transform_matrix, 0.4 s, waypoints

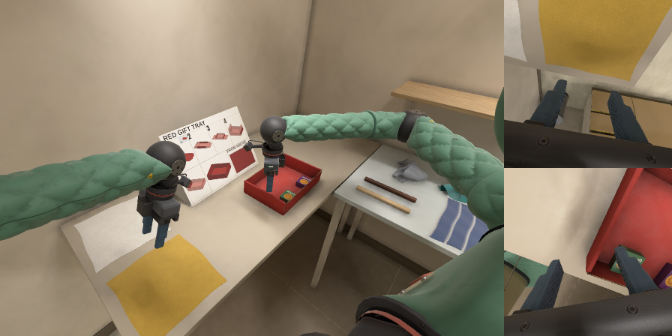R 675 -15 149, 0 -1 -100, 87 -49 0, 65. L 546 391 195, -13 32 -94, -93 -37 0, 52. Base. Camera 79 349 701, 73 -36 -58, -42 -91 3
right matrix: 0.490 0.872 -0.001 0.675 0.872 -0.490 -0.008 -0.015 -0.007 0.003 -1.000 0.149; gripper: 0.065
left matrix: 0.347 -0.929 -0.130 0.546 -0.871 -0.371 0.323 0.391 -0.348 0.001 -0.937 0.195; gripper: 0.052
base: 0.000 0.000 0.000

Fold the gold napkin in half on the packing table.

right matrix: 0.246 0.969 0.002 0.644 0.969 -0.246 -0.006 0.076 -0.005 0.003 -1.000 0.154; gripper: 0.062
left matrix: 0.365 -0.929 -0.066 0.523 -0.914 -0.371 0.164 0.434 -0.177 0.000 -0.984 0.179; gripper: 0.057
base: 0.000 0.000 -0.001
